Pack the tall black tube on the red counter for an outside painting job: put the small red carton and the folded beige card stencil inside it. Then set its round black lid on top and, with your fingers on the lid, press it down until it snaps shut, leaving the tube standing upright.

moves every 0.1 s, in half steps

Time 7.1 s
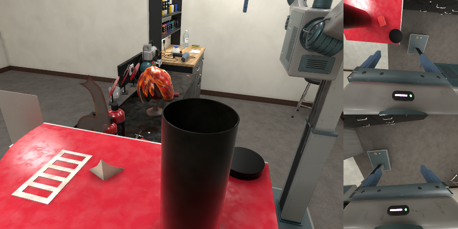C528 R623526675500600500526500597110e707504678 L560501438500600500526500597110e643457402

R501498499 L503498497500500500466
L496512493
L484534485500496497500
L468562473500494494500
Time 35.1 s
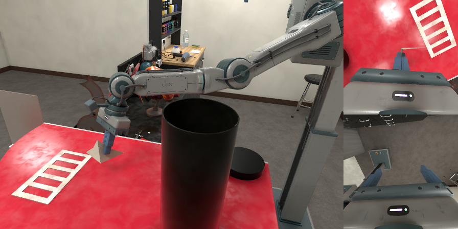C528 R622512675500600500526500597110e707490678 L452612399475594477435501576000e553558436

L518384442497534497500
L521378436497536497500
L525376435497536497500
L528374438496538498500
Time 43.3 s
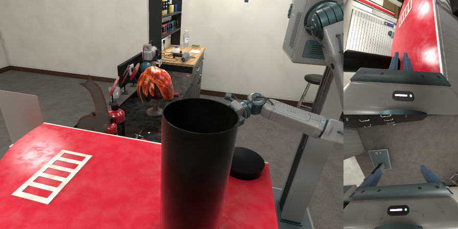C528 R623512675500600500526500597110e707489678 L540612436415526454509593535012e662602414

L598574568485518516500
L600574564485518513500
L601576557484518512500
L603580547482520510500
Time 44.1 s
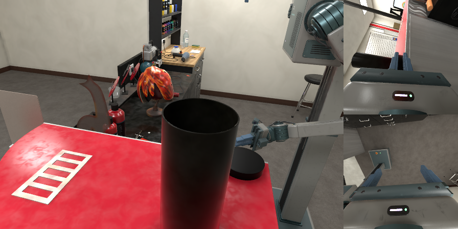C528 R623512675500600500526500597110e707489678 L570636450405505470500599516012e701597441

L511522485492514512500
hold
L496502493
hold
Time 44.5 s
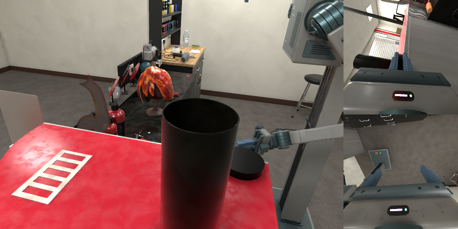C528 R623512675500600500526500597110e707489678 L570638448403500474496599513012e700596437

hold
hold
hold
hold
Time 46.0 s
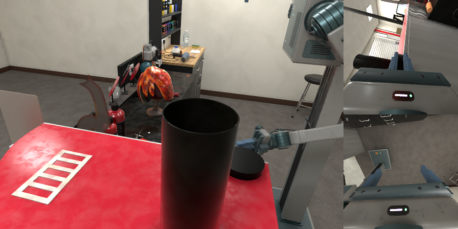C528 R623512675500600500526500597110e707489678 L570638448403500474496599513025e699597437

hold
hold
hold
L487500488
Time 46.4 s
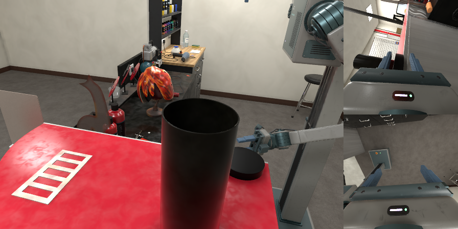C528 R623512675500600500526500597110e707489678 L570638448403500474496599513050e699597437

L470498478
L461498471
L458498471
L466498474
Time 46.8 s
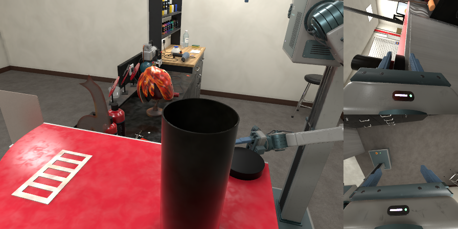C528 R623512675500600500526500597110e707489678 L564638444403500474496599513050e694598432

L474498480
L482496486
L489498491
L493498493
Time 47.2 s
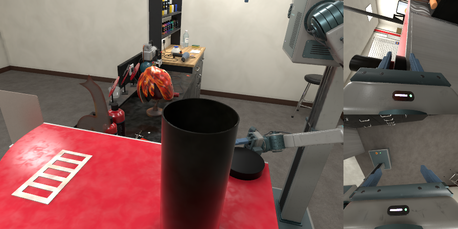C528 R623512675500600500526500597110e707489678 L561637442403500474496599513050e691599429

L498500494
hold
hold
hold
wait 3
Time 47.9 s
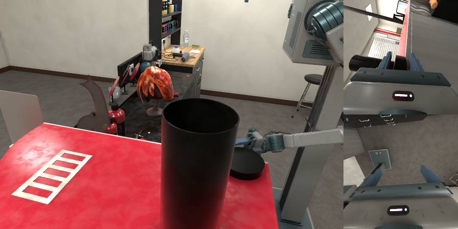C528 R623512675500600500526500597110e707489678 L561637442403500474496599513050e691599429

L501498499
hold
hold
L501500499501500501495
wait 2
L501498499500500500495
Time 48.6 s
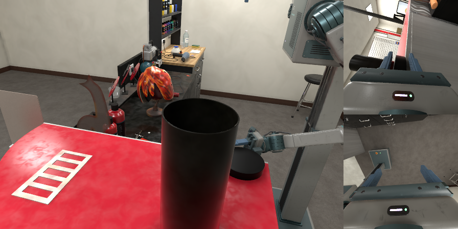C528 R623512675500600500526500597110e707489678 L561637442403500474496599514045e691599429

hold
L500498497500500500495
hold
L500500497500500500495
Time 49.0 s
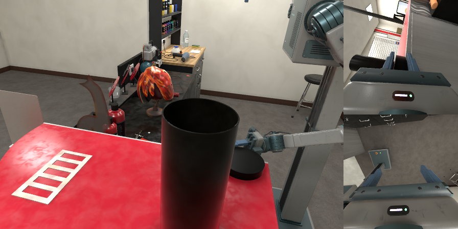C528 R623512675500600500526500597110e707489678 L561637442403500474496599513035e691599429

hold
L501500499500500500495
hold
L501498499500500500495
hold
L500498497
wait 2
L501478499
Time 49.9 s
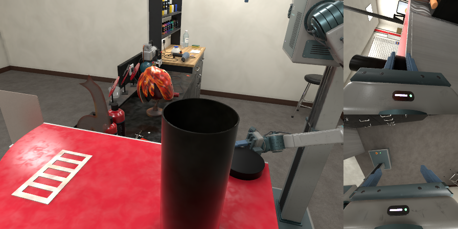C528 R623512675500600500526500597110e707489678 L561637442403500474496599513030e691599429

L501454499
L498424494500494500500
L491400487501490501500
L477380475500482503500
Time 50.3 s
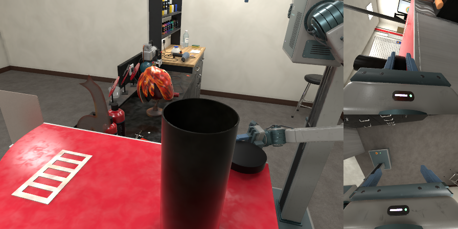C528 R623512675500600500526500597110e707489678 L560628441404500472496599513030e692596425

L467370463498478504500
L456368453498472504500
L449372449500470503500
L445376444499468501500
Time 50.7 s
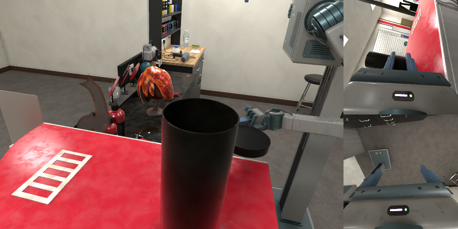C528 R623512675500600500526500597110e707489678 L554607435409498460492599512030e683594415

L443378441499468501500
L440378438499468501500
L439378437499466501500
L440378436497466503500
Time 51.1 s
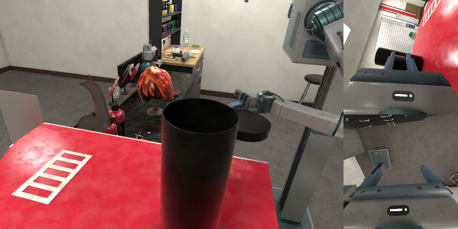C528 R623512675500600500526500597110e707489678 L546590427416497447490599510030e662592402

L439378434496466501500
L440378433496466501505
L440378430496466501500
L441382424497466503500
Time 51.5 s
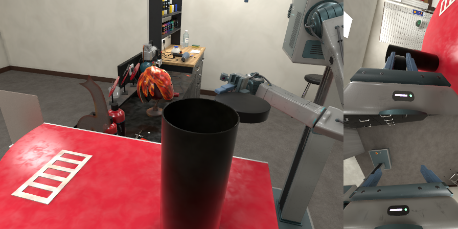C528 R622512675500600500526500597110e707489678 L536572417427496432489599507030e638584392

L441384419497468503500
L439390413498470504500
L436398407500470503500
L434412401500472503500
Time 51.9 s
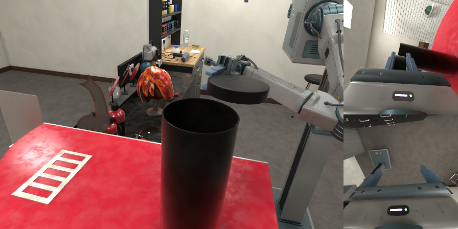C528 R622512675500600500526500597110e707489678 L524552402441494420486599503030e620570384

L433424394503474503500
L432436387504478504500
L432444381505480506500
L434454377507482507500
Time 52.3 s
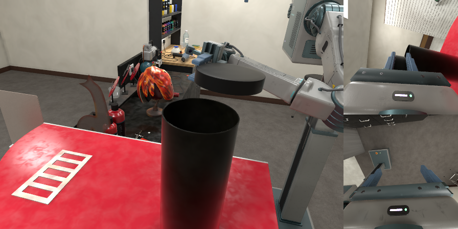C528 R622512675500600500526500597110e707489678 L514542388451495413485599502030e611561382

L435462373508484506500
L435468370509486508500
L440476372511488509500
L450492392511490512500
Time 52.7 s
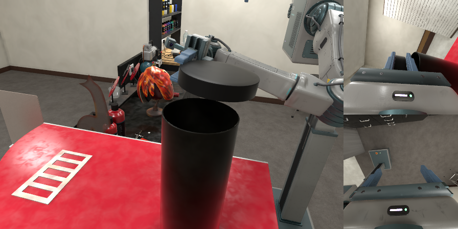C528 R623511674500600500526500597110e707489678 L503536367460497408481598505030e605558383

L464506420509492510500
L480510453
hold
hold
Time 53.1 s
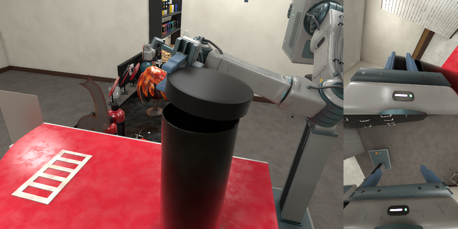C528 R622511674500600500526500597110e707489678 L496537354464500407476597509030e601559385

L503498500501500501500
L503498500
hold
hold
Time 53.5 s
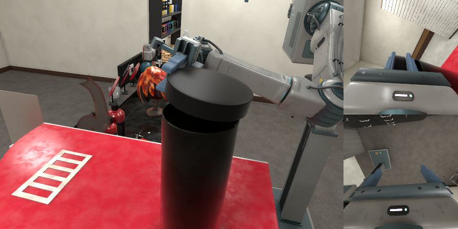C528 R623511674500600500526500597110e707489678 L496537354464500407475596510030e601560385

L501512499497500500500
L503524497496500498500
L504532499
L503528500
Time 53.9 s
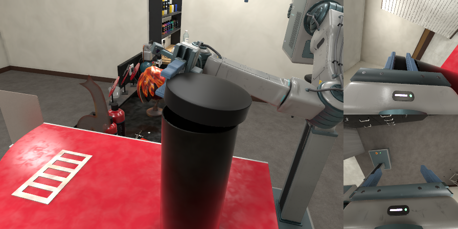C528 R622511674500600500526500597110e707489678 L496540354464499407476597508030e602561386

L501524501
L500520503
L498514504
L496506504
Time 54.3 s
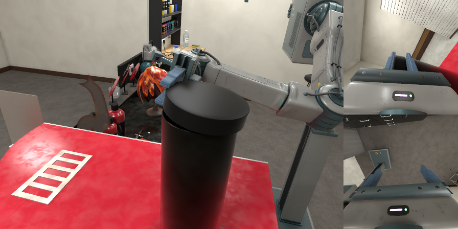C528 R622511674500600500526500597110e707489678 L496544354464499407476597508030e602564387

L493500504
L493498504
L494504502499500496500
L497510503496500493500
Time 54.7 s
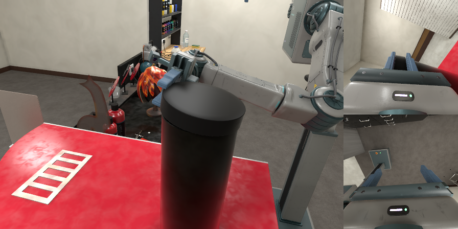C528 R622511674500600500526500597110e707489678 L494544355464499407476597508030e600566389

L499516501495500488500
L499520501494500487500
L500522500494500487500
L500524500495502488500
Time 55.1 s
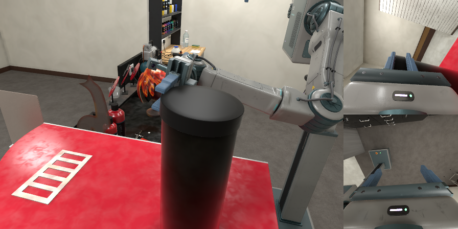C528 R623511674500600500526500597110e707489678 L494548355465499407483598505030e600568391

L501524499498502491500
L504524499498502494500
L504522499
L504520499499500499500
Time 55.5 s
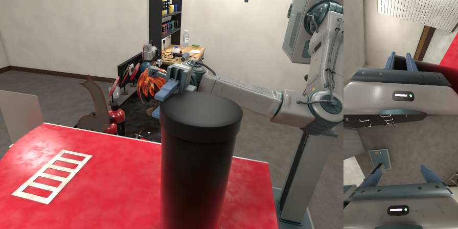C528 R623511674500600500526500597110e707489678 L494552355464499407487599504030e601570391

L503512497
hold
hold
hold
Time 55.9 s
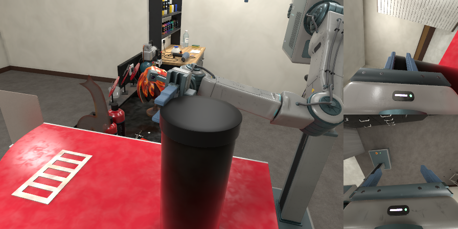C528 R622511674500600500526500597110e707489678 L494554355464499407487599503030e602571391

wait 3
L504496499
hold
hold
L504496499
hold
hold
L503496500500500500514
hold
hold
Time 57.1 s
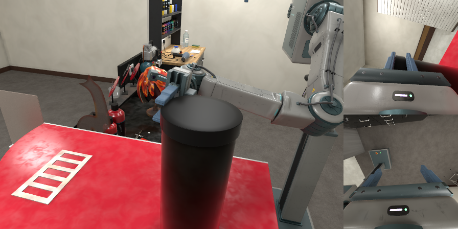C528 R622511674500600500526500597110e707489678 L494553355464499407487599504030e602570391

hold
L504498499
hold
L497498503
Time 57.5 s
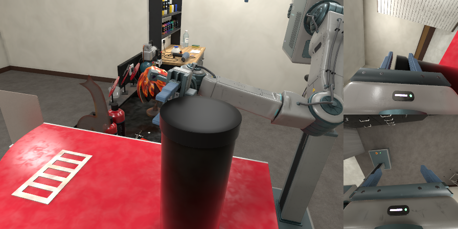C528 R622511674500600500526500597110e707489678 L494553355464499407487599503044e602570391

L484498506
L477484510501498499500
L475462511506496498500
L488436508509492495500
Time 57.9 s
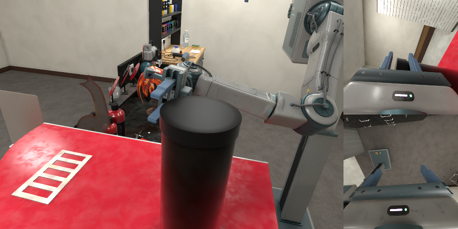C528 R623511674500600500526500597110e707489678 L491552356465500406488599504044e598573395

L505418503513490494500
L534420494516484491500
L566440484519480488500
L591466476521474484500
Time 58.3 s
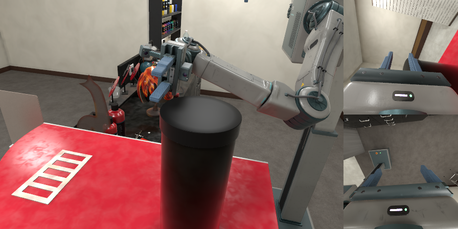C528 R622512675500600500526500597110e707489678 L494540356472509404492599512044e593567394

L604486469522472483500
L602496471521472481500
L594500473519472483500
L572500482515478487500
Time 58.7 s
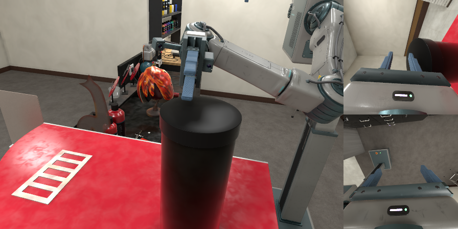C528 R623511674500600500526500597110e707489678 L510539352488522403499598522044e599556384

L545498490509486492500
L523498496
hold
hold
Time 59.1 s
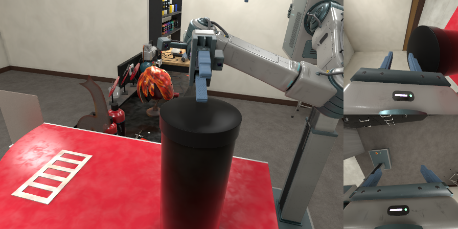C528 R622511674500600500526500597110e707489678 L515539350495526404501597526044e602551381

hold
L503508500500500500460
L501518501500500500460
L500528500500500500460
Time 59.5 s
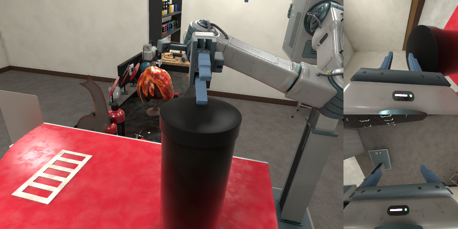C528 R623511674500600500526500597110e707489678 L515540350495526404501597526044e602552382

L500530500
L501530499
L503530500500500500476
L504528499
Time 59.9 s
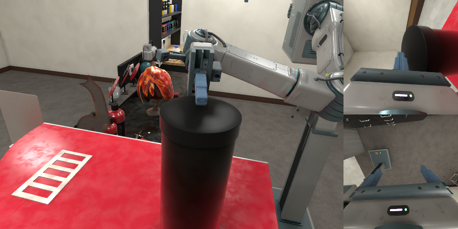C528 R622511674500600500526500597110e707489678 L514546350495526404501597526000e603554382

L504526499
L503524497
L502524496
L500524494
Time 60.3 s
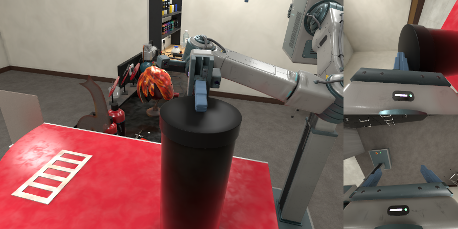C528 R623511675500600500526500597110e707489678 L515549350495525403501597525000e603555382

L499528493
L499532490
L499532490
L499532490
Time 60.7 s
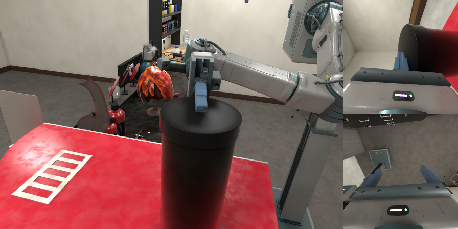C528 R623512676500600500526500597110e707489678 L515550350494523403500597523000e603556383

hold
hold
L499510496507498496540
L501486501507500496540
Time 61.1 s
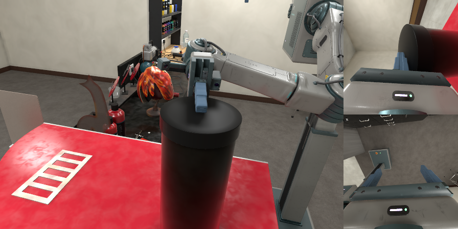C528 R623512676500600500526500597110e707489678 L515550350494522403500597522000e603557383

L500454506506502498540
L502424514504506499540
L505408536500512500536
L509408561494518500500
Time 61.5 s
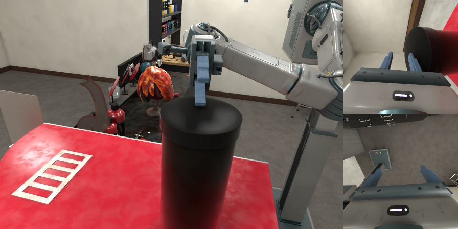C528 R622511674500600500526500597110e707489678 L514540353491524403502597524044e603552381

L509418586490524501500
L510436601489526502500
L509456604490526504500
L508472600490526504500
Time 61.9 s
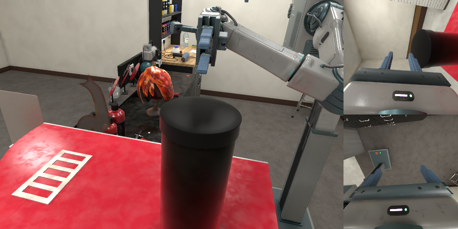C528 R623512675500600500526500597110e707489678 L516529369477519404504598518044e603549380

L506482588491524502500
L505488575491522502500
L506490558491520502500
L507492542493518504500
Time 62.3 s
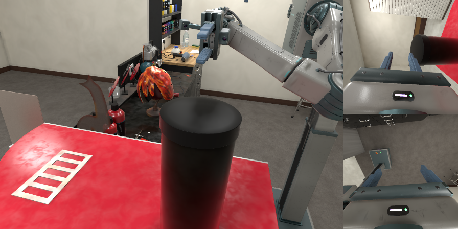C528 R622511674500600500526500597110e707489678 L516528381465514407505599513044e603552381

L506494524
hold
hold
hold
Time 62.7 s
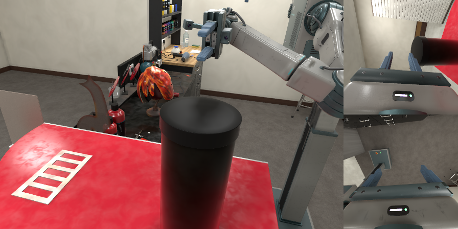C528 R623511675500600500526500597110e707489678 L516527383462512408504599511044e604551380

hold
hold
hold
hold
hold
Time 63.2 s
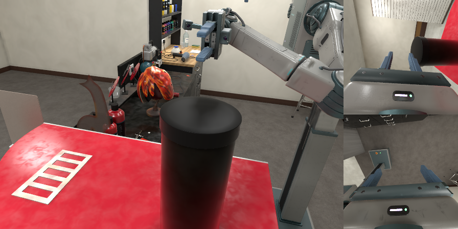C528 R622511674500600500526500597110e707489678 L516527383462512408505599511044e604551380

hold
hold
hold
hold
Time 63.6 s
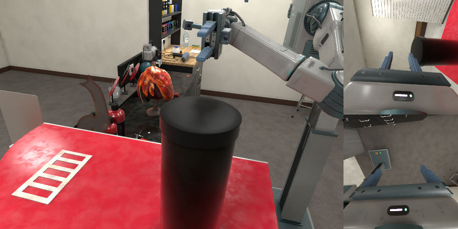C528 R622511674500600500526500597110e707489678 L516527383462512408505599511044e604551380

hold
hold
hold
hold
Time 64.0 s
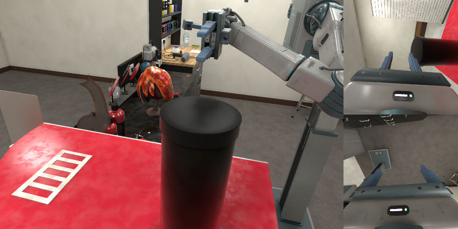C528 R622511674500600500526500597110e707489678 L516527383462512408505599511044e604551380

done
